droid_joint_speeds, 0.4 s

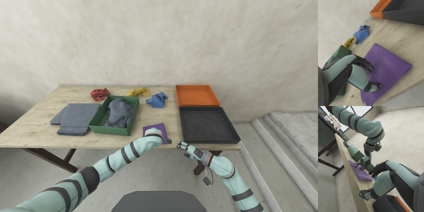R joints -12 24 -14 116 -113 42 107, 358 -126 851, 39 47 -79, 51 60 62, 48, tips 12 9 104, 18 70 105, 3 70 105. L joints 33 13 -49 97 30 -108 100, 448 25 823, 0 0 -100, -99 -14 0, 40, tips 13 -13 104, 18 -66 105, 4 -65 105. Torso joints 293. Base. Head 0 40. Camera 115 -1 1428, 71 0 -70, 0 -100 0

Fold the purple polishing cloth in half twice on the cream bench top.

[0.00, 0.00, 0.00, 0.00, 0.00, 0.00, 0.00, 0.40, 0.000, 0.000, 0.000, 0.000, 0.000, 0.000, 0.000, 0.000, 0.000, -0.04, 0.05, 0.02, 0.04, 0.00, 0.01, -0.01, 0.50, 0.000, 0.000, 0.000, 0.000, 0.000, 0.000, 0.000, 0.000, 0.000, 0.000, 0.000, 0.000, 0.000, 0.00, 0.00]
